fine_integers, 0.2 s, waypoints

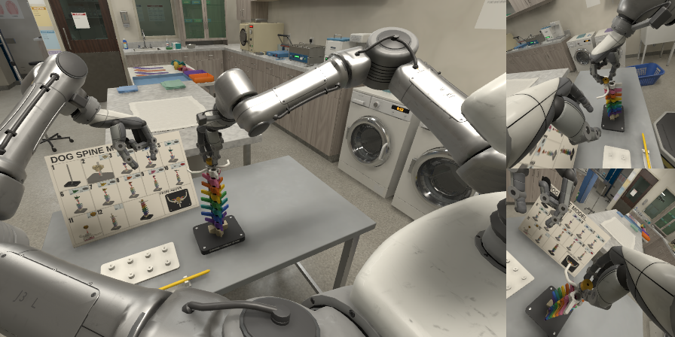R 637 120 1051, -1 0 -100, 98 21 -1, 14, tips 16 36 133, 27 69 135, 6 63 133, -11 47 60. L 647 294 1086, -30 -17 -94, -50 87 0, 21, tips 14 -24 134, 17 -76 136, 7 -47 80, -11 -43 71. Base. Camera 21 287 1394, 77 -37 -51, -43 -90 0
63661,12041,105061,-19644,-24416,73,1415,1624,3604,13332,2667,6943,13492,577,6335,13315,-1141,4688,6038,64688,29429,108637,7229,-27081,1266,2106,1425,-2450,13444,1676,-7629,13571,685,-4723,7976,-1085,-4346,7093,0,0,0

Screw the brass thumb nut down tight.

63860,12394,105081,-25182,-18755,65,33,1822,6496,12082,2323,5446,12991,590,5687,13043,-1139,4697,6041,64768,29513,108581,7232,-27077,1283,2112,1406,-2446,13443,1667,-7602,13566,681,-4733,7998,-1085,-4302,7045,13,12,0
